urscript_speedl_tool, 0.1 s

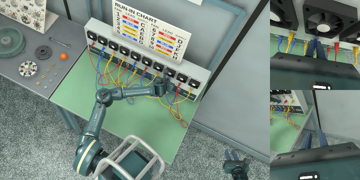R 555 1383 300, 0 53 85, 100 0 -1, 24. L 257 1438 744, 32 71 62, 89 1 -46, 11. Base. Camera 1593, 4 90 43, 100 -4 0

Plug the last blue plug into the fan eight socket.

speedl(in_tool([0.000, 0.000, 0.000, 0.00, 0.00, 0.00]), a=5) # right
rq_move(199) # right
speedl(in_tool([0.007, 0.001, 0.020, 0.00, 0.00, 0.00]), a=5) # left
rq_move(255) # left
set_base([0.000, 0.000, 0.00])
